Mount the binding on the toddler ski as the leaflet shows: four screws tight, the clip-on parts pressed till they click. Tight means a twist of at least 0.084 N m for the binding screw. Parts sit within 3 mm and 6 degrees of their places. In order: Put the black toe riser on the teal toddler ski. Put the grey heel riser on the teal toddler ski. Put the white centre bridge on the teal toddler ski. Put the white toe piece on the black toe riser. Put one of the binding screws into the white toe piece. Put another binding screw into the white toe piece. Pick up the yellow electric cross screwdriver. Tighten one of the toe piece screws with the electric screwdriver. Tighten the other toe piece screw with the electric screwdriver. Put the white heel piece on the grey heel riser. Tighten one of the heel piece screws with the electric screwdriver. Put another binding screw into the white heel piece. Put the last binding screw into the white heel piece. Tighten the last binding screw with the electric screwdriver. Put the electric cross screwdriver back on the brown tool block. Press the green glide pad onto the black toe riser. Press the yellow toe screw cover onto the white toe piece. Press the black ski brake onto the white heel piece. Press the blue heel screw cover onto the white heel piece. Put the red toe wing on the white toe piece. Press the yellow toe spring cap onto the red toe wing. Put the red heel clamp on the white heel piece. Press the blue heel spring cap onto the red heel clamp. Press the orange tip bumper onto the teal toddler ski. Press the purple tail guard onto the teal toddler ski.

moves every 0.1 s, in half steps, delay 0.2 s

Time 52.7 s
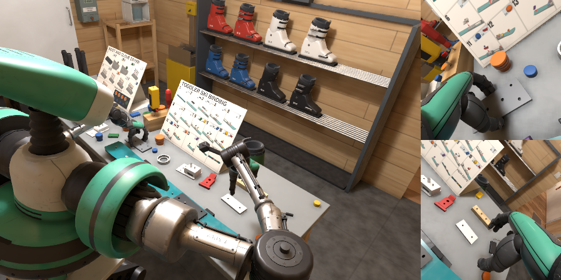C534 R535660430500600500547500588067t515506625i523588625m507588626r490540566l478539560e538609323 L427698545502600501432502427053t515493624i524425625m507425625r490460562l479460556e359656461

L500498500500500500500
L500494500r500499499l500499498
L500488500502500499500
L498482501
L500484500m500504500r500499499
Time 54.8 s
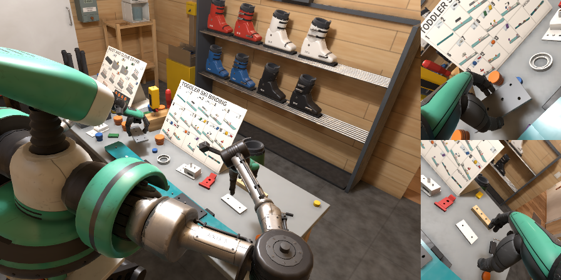C534 R535660430500600500547500588067t515506625i523588625m507588626r490540566l478539560e538609323 L429680538502600501411502454052t515492624i524424625m507425626r490459558l478459552e356651464

L507500477500532500500
L507500477500532500500
L508498476500532500500
L510498475500532500500
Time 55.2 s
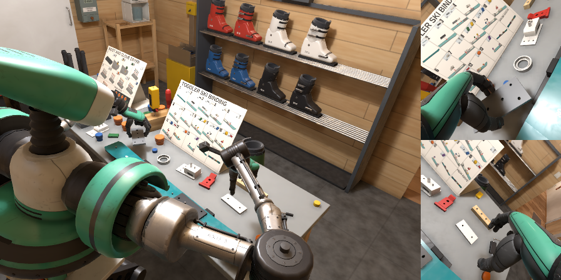C534 R535660430500600500547500588067t515506625i523588625m507588626r490540566l478539560e538609323 L431680533502600501403502476052t515492624i524424625m507425626r490459558l478459552e357651465

L508498476500532500500
L508500476500530500500
L508500476500530500500
L508498476500532500500
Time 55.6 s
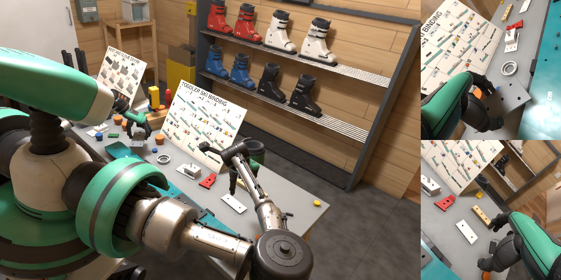C534 R535660430500600500547500588067t515506625i523588625m507588626r490540566l478539560e538609323 L433680528502600501400502499052t515492624i524424625m507425626r490459558l478459552e359650465

L507496477498532501500
L508498476500532500500
L508500476500532500500
L508498476500532500500
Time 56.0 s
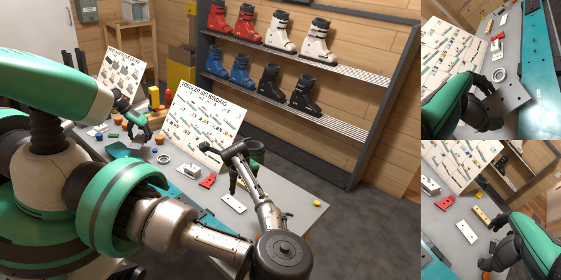C534 R535660430500600500547500588067t515506625i523588625m507588626r490540566l478539560e538609323 L434680523502600501402502522052t515492624i524424625m507425626r490459558l478459552e361650467

L508498476500532500500
L508498476500532500500
L508498476500532500500
L507498477500532500500
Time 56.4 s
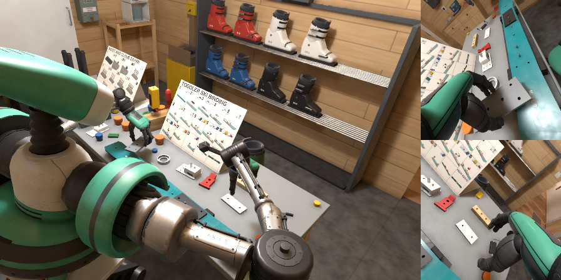C534 R535660430500600500547500588067t515506625i523588625m507588626r490540566l478539560e538609323 L436680518503600501410502544052t515492624i524424625m507425626r490459558l478459552e365649468

L508500476500532500500
L508498476500530500500
L508498476500530500500
L508498476500532500500
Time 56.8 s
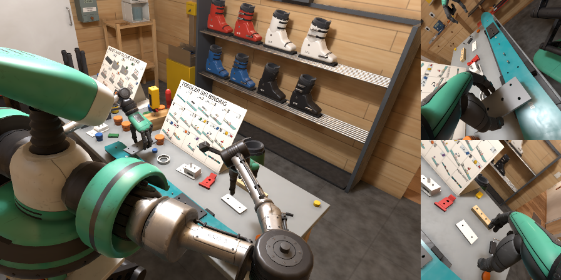C534 R535660430500600500547500588067t515506625i523588625m507588626r490540566l478539560e538609323 L438680513503600501423502564052t515492624i524424625m507425626r490459558l478459552e368648469

L508498476500532500500
L507498477500532500500
L508500476500532500500e513486509
L508498476500532500500e508478512
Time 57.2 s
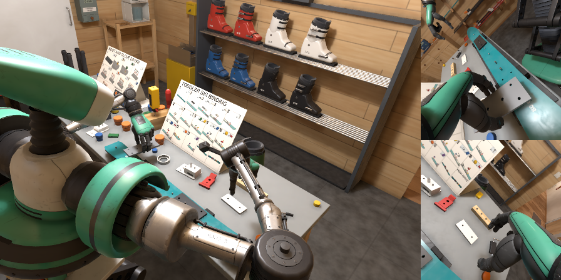C534 R535660430500600500547500588067t515506625i523588625m507588626r490540566l478539560e538609323 L439680508503600500439502579052t515492624i524424625m507425626r490459558l478459552e372647470

L507498477501532502500e505478511
L507498477500532500500e508480509
L507498477500530500500e510480508
L508498479500530500500m500505498r499499499e510478508
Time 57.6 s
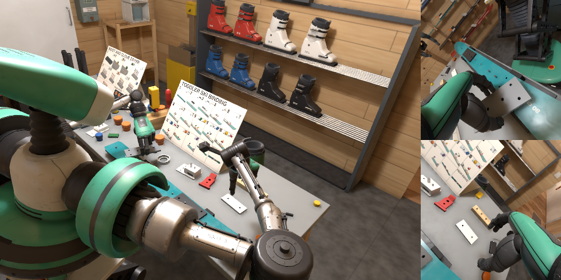C534 R535660430500600500547500588067t515506625i523588625m507588626r490540566l478539560e538609323 L441680503503600500460501592052t515492624i524424625m507425626r490459558l478459552e374643471

L508498476500532500500e511480510
L508498476499532498500e511480510
L509498477499532498500e511480507
L507498477500532500500e513478506
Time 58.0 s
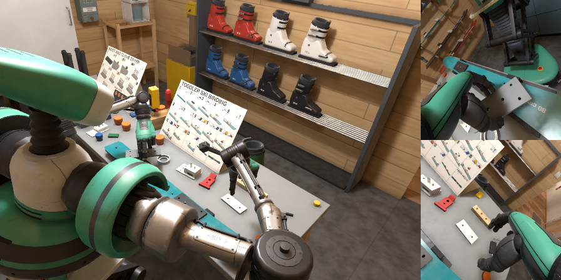C534 R535660430500600500547500588067t515506625i523588625m507588626r490540566l478539560e538609323 L443680498503600500482501598052t515492624i524424625m507425625r490458557l478459552e376639473

L507498477500532500500e513480506
L508496476500532500500e513478506
L508500476500532500500e515480505
L509498477500530500500e515478505
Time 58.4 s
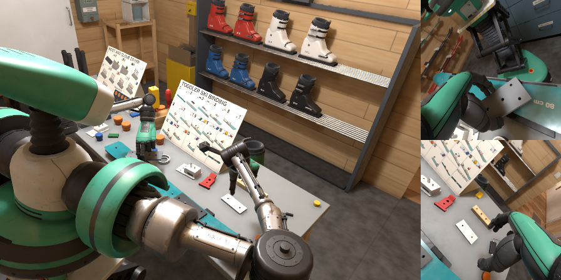C534 R535660430500600500547500588067t515506625i523588625m507588626r490540566l478539560e538609323 L444680493503600499505501600052t515492624i524424625m507425625r490458557l478459552e379635475

L508498479500530500500e515478505
L507498477499532498500e515478505
L508498476499532498500e515476502
L508498476500532500500e518474503
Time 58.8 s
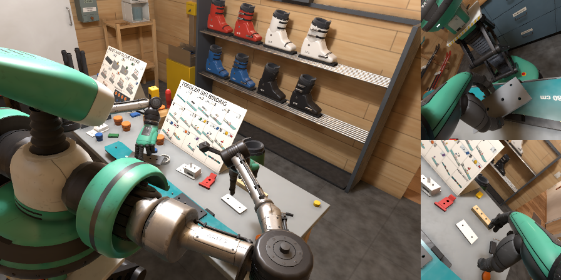C534 R535660430500600500547500588067t515506625i523588625m507588626r490540566l478539560e538609323 L446680488503600498528501596052t515492624i524424625m507425625r490458557l478459552e382630476

L508498476500532500500e518476503
L507498477500532500500e518476503
L508498479500532500500e517474501
L509498477502530499500e519474500
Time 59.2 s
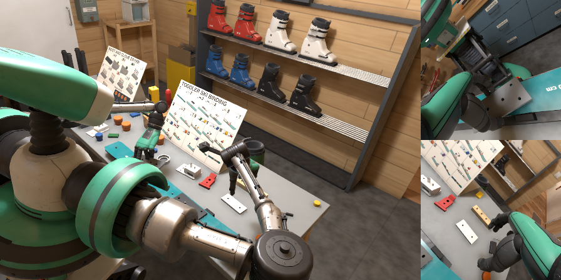C534 R535660430500600500547500588067t515506625i523588625m507588626r490540566l478539560e538609323 L448680483503600497549501587052t515492624i524424625m507425625r490458557l478459552e385625477

L508500479500528500500e519474500
L507500481499524498500e516476499
L503510486500516500500e512490500
L500516493500510500500e508502497
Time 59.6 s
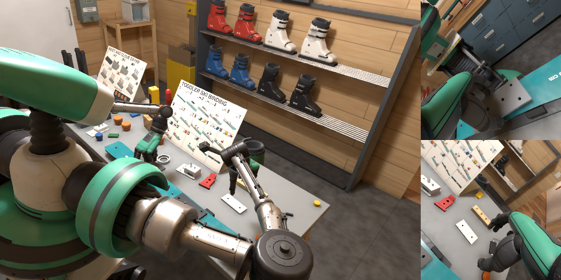C534 R535660430500600500547500588067t515506625i523588625m507588626r490540566l478539560e538609323 L449680479503600497567500574052t515492624i524424625m507425625r490458557l478459552e389620477

L499516498e503506498
hold
hold
hold
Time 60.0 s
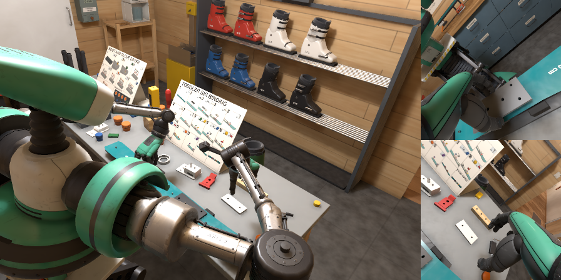C534 R535660430500600500547500588067t515506625i523588625m507588626r490540566l478539560e538609323 L450683477503600497572500570052t515492624i524424625m507425625r490458557l478459552e391619476

hold
L498498497503500501500
L494500494506500501500
L494504494
L498508497
L499510498t499491500m500504499
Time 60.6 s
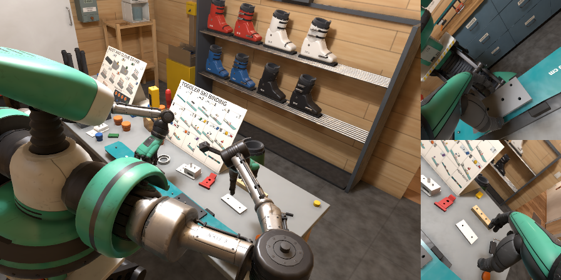C534 R535660430500600500547500588067t515506625i523588625m507588626r490540566l478539560e538609323 L449683477503600499571499570052t515492624i524424625m507425625r490458557l478459552e391619477

L500512500
L500512500
L500510500
L500508500
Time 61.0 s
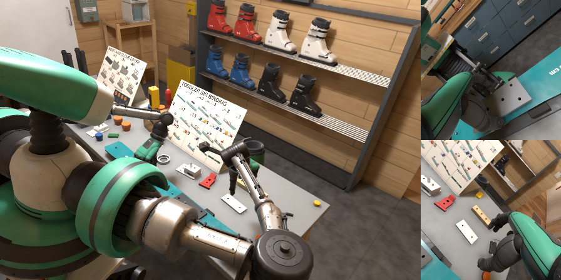C534 R535660430500600500547500588067t515506625i523588625m507588626r490540566l478539560e538609323 L449685476502600499571499570052t515492625i524424625m507425625r490458557l478459552e390620477

L500508500
L500508500
L500506500
L500506500
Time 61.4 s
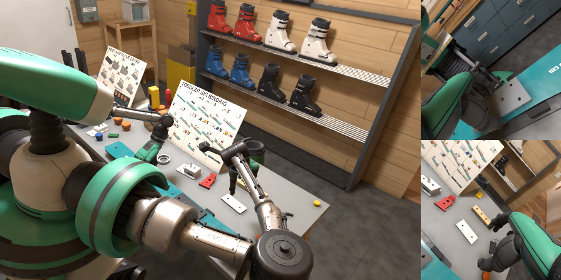C534 R535660430500600500547500588067t515506625i523588625m507588626r490540566l478539560e538609323 L449687476502600499571499570052t515492625i524424625m507425625r490458557l478459552e391621476

L499504498
L499504498
Lt501492500
hold
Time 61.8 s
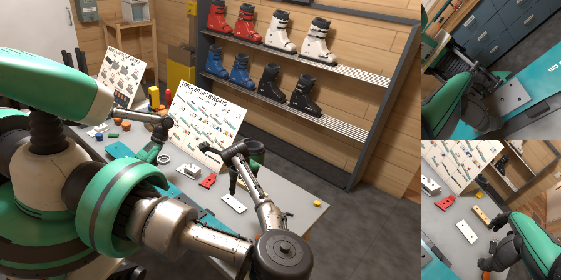C534 R535660430500600500547500588067t515506625i523588625m507588626r490540566l478539560e538609323 L449688476502600499571499570052t515492625i524425625m507425625r490458557l478459552e391622476

L500500500
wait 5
Lt501496500i500502500m500502500
Lt500501500i500501500m500501500
Li500499500m500499500
Lt500501500i500498500m500498500
Lt500502500i500497500m500497500
Lt500503500i500496500m500497500
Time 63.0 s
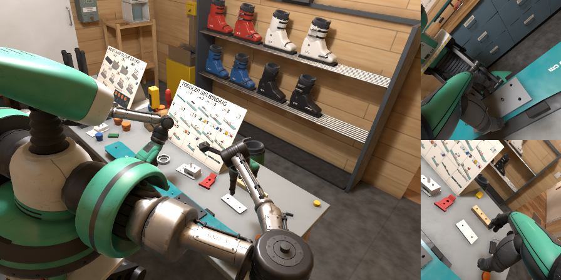C534 R535660430500600500547500588067t515506625i523588625m507588626r490540566l478539560e538609323 L449689476502600499571499570055t515494625i524424625m507424625r490458557l478459552e391622476

Lt500508500i500485500m500488500r500501502l500501502
Li500485500m500487500r500501504l500501504
Lt500503500i500490500m499488500l500501503
Lt500498500i500498500m499495500r501502504l501502503
L500492500t500497500r501502503l501501503
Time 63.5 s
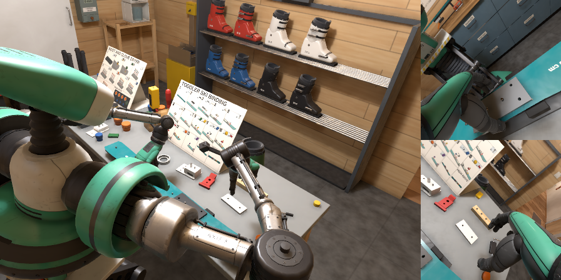C534 R535660430500600500547500588067t515506625i523588625m507588626r490540566l478539560e538609323 L449689476502600499571499570074t515501625i524411626m507413625r490459559l478460554e391622476

L500482500r500501503
L500476500
L500476500t500499500r500500502l500500501
L500482500r500499502l500500501
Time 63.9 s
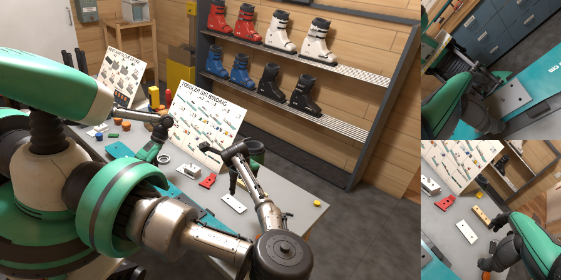C534 R535660430500600500547500588067t515506625i523588625m507588626r490540566l478539560e538609323 L449687476502600499571499570076t515499625i524408626m506408625r490461564l479462558e391621476

Ll500500501
hold
hold
R501502509500504500500t500502500i500499500m500499500 L500478500e499478503
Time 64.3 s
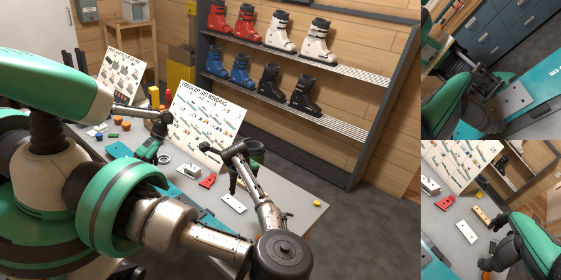C534 R535660430500600500547500588067t515506625i523588625m507588626r490540566l478539560e538609323 L449684476502600499571499570075t515498625i524408626m506408625r490460566l478461559e390620477

R502512518500510500500t500506500i500497500m500497499r500500498l501501498 L498460501500496500500e496462505
R504542533500518500500t500499500i500501500m500500499r501500500l501500500 L492458505500482500500e483468506
R507574545502524499500t500504500i500498500m500497500r500500499l500500499 L485470507500470500500e471484507
R508592554502528499500t500501500r500500501l500500501 L482482509500464500500
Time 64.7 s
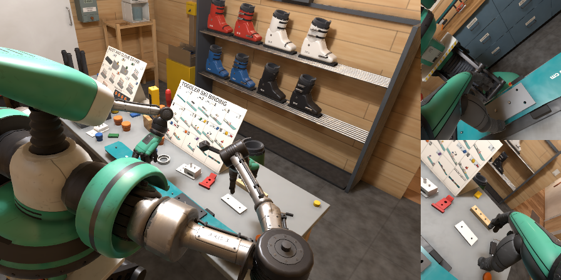C534 R535662432500600500552500586062t515509625i523586625m507586625r490540565l479539559e540611326 L449678477503600499570499572075t515498625i524409626m506408625r490460566l478461559e390616477

R508598554502528499500t500504500i500496500m500495501 L482488509500462500500
R508596550502528499500t500503500i500495500m500496500 L480492510498460501500
R507588545502526499500t500503500 L480494510498460501500
R504568533502518499500t500504500i500498500m500498500r500500499l500500499 L480494510500462500500
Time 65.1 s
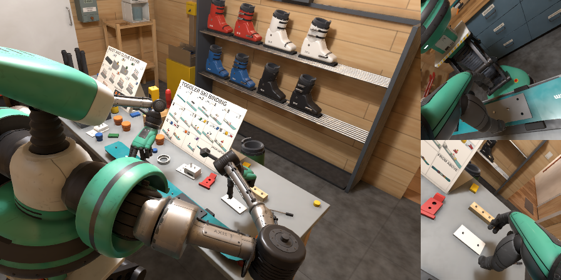C534 R537681443500600501567499574058t515511625i523584626m507582626r490540566l479539559e542624339 L445675478502600500549499587075t515498625i524408626m506408625r490460566l478461559e383614478

R501548516t500501500i500499500m500499500r499500500l501500500 L482494509500462500500e458494501
R500524504t500502500i500498500m500498500r499500500l501500500 L482494509500462500500
R500510500500502500500t500499500i500499500m500501500r500500501l500500501 L482492509500462500500
R499502498m500501500 L482492509500460500500
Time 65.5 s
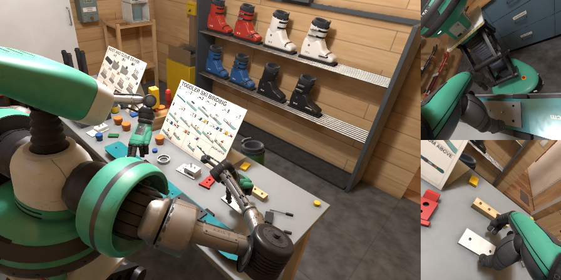C534 R538694449500600501574499567052t515514625i523581626m506580625r490540566l479539559e541635348 L441674480502600501522499598075t515498625i524408626m506408625r490460566l478461559e374614479

Rm500501500 L480494510500460500500
L480494510500462500500
R500498500 L480494510499462498500e452494492
L482492509499462498500
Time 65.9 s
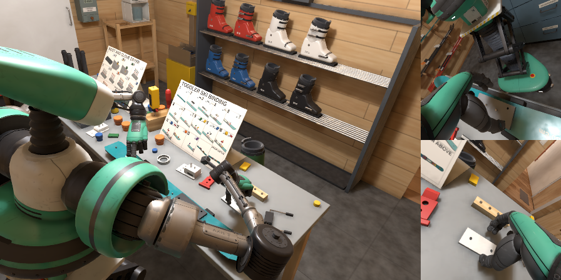C534 R538695449500600501575499566052t515513625i523580626m506580625r490540566l479539560e540635349 L437672483501600501494499600075t515498625i524409626m506408625r490460566l478461559e365614478

L482492509500462500500
L480494510500462500500
L480494510500460500500
L480492510500460500500
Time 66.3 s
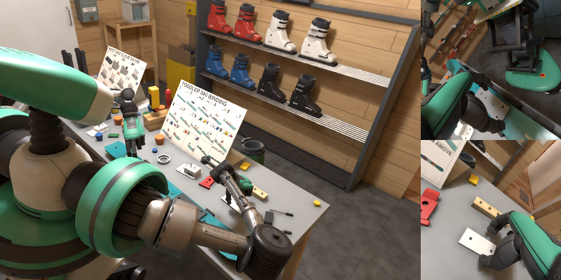C534 R538695449500600501575499566052t515513625i523580626m506580625r490540566l479539560e540635349 L434671484501600501466499594075t515498625i524409626m506408625r490460566l478461559e355613476

L482492509500462500500
L482494509499462498500e455492481
L482494509499462498500
L480492510500462500500
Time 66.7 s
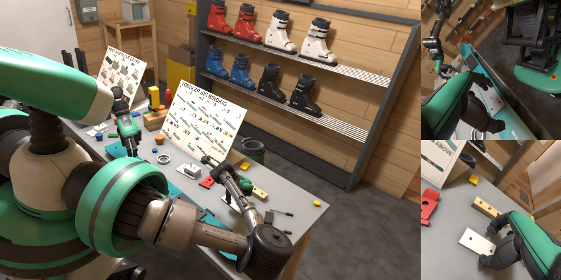C534 R538695449500600501575499566052t515513625i523580626m506580625r490540566l479539560e540635349 L430669486500600501441499581075t515498625i524408626m506408625r490460566l478461559e346613473

L480492510500462500500
L482492509500462500500
L482494509500462500500
L480494510500462500500
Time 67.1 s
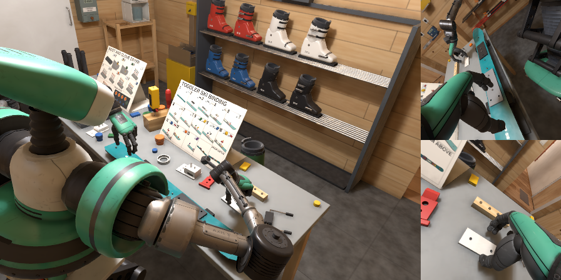C534 R538694449500600501575499566052t515513625i523580626m506580625r490540566l479539560e541635349 L426668489500600501421499561075t515498625i524409626m506408625r490460566l478461559e337611469

L480494510500460500500
L482492509500460500500
L481492507500462500500
L481492507500462500500
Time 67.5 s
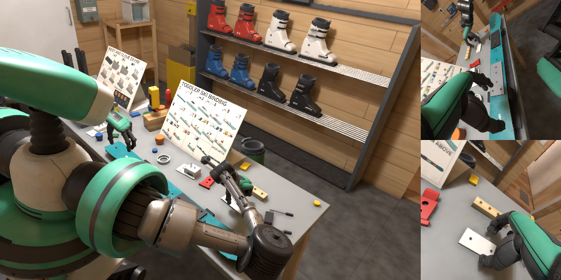C534 R538695449500600501575499566052t515513625i523580626m506580625r490540566l479539560e541635349 L422667491499600501407499536075t515498625i524409626m506408625r490460566l478461559e329611464

L480494510500462500500
L480494510500462500500
L482494509500462500500
L482492509499462498500
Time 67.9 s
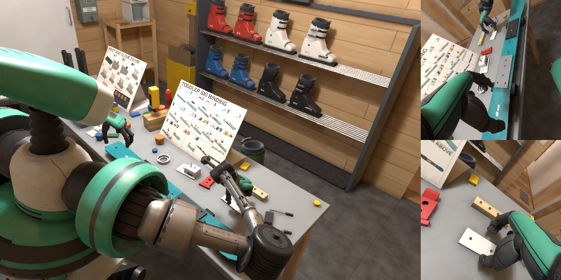C534 R538695449500600501575499566052t515513625i523580626m506580625r490540566l479539560e541635349 L418666492499600500400499509075t515498625i524409626m506408625r490460566l478461559e323611458

L482492509502462499500
L480492510502462499500
L482494509500462500500
L482494509500462500500
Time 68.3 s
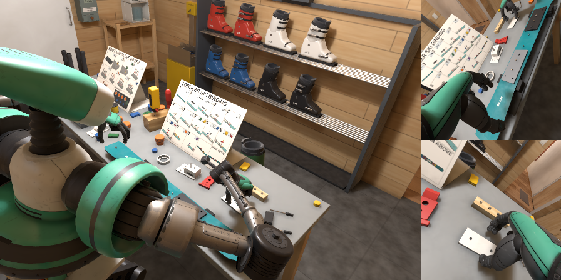C534 R538695449500600501575499566052t515513625i523580626m506580625r490540566l479539560e540635349 L415664494500600500402500481075t515498625i524409626m506408625r490460566l478461559e318611453

L482492509500460500500
L482492509500460500500
L482494509500462500500
L481494507500462500500
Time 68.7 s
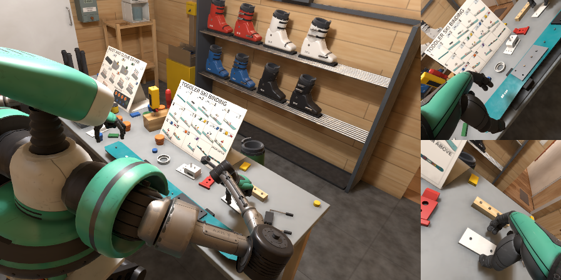C534 R538695449500600501575499566052t515513625i523580626m506580625r490540566l479539560e540635349 L411663496500600500411500454075t515498625i524409626m506408625r490460566l478461559e315611449

L481494507500462500500
L482492509500462500500
L482492509500462500500
L482494509500462500500
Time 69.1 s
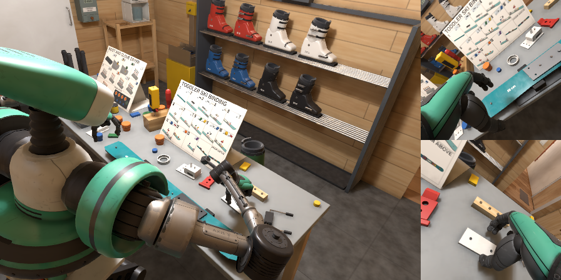C534 R538695449500600501575499566052t515513625i523580626m506580625r490540566l479539560e540635349 L407662498500600500427500431075t515498625i524409626m506408625r490460566l478461559e313611446

L484494508500466500500
L489494505500474500500
L493496504500482500500
hold
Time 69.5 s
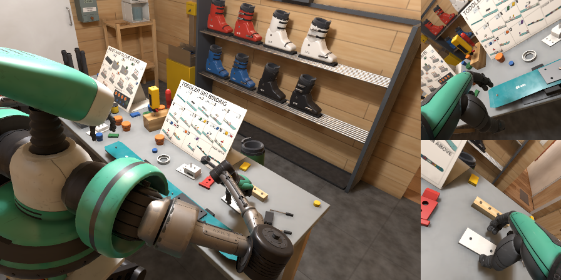C534 R538695449500600501575499566052t515513625i523580626m506580625r490540566l479539560e540635349 L403660500501600500447500415075t515498625i524409626m506408625r490460566l478461559e312611445

hold
hold
R497500499
R493500500502500499500
R490500499
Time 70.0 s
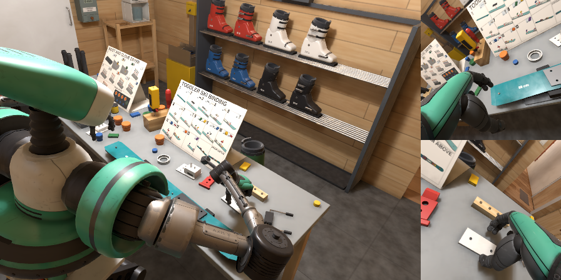C534 R538695449500600501575499566052t515513625i523580626m506580625r490540566l479539560e540635349 L403660501500600500452500412075t515498625i524409626m506408625r490460566l478461559e312611445

R493504500
R498508501
R501512502
R500512500
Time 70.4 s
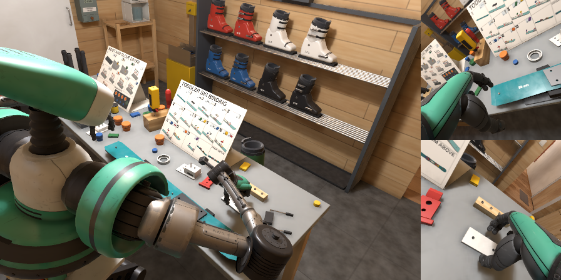C534 R536695449501600502575498566052t515513625i523580626m506580625r490540566l479539560e540636349 L403660501500600500452500412075t515498625i524409626m506408625r490460566l478461559e312611445

R500512500
R500510500
R500510500
R500510500
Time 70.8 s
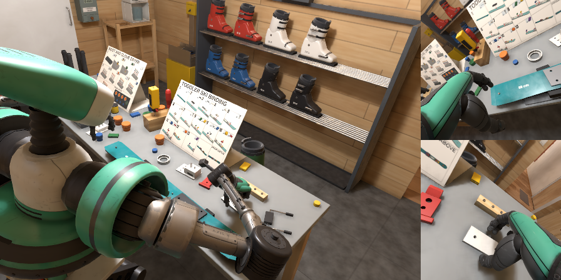C534 R536698449501600502575498566052t515513625i523580626m506580625r490540566l479539560e540637349 L403660501500600500452500412075t515498625i524409626m506408625r490460566l478461559e312611445

R500510500
R500506500
R500506500
R500504500
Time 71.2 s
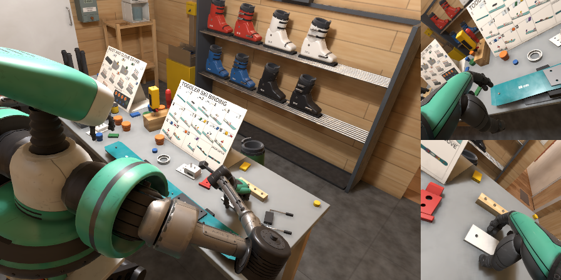C534 R536700449501600502575498566052t515513625i523580626m506580625r490540566l479539560e540638349 L403660501500600500452500412075t515498625i524409626m506408625r490460566l478461559e312611445

R499506498
R500504500
R500500500
hold
hold
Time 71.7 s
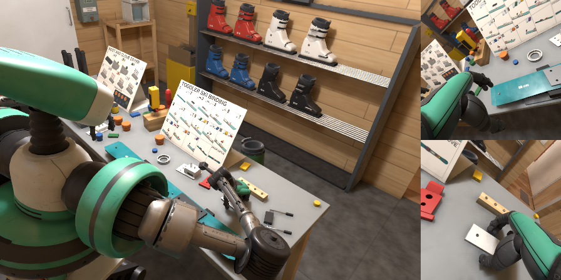C534 R536701449501600502575498566052t515513625i523580626m506580625r490540566l479539560e540638349 L403660501500600500452500412075t515498625i524409626m506408625r490460566l478461559e312611445

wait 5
R499502498
hold
Rt500502500i500498500m500498500
Rt500505500i500495500m500495500
Rm500495500
